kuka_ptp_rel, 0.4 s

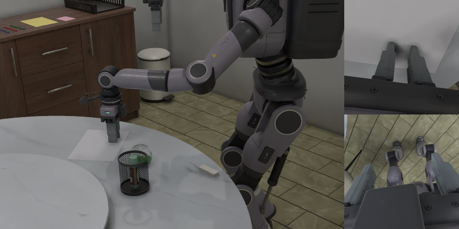R joints 99 3 -78 83 -82 104 -98, 402 29 307, 0 0 -100, 0 -100 0, 94. L joints 48 32 -41 60 -132 90 5, 540 347 13, 1 0 -100, -13 -99 0, 23. Torso joints 374. Camera 272 1851 762, 4 -91 -41, -100 -3 -4

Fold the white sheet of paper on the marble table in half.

L: PTP_REL {A1 -2.21, A2 1.11, A3 -0.01, A4 5.24, A5 0.24, A6 1.11, A7 3.15}
L: GRIP(23.6)
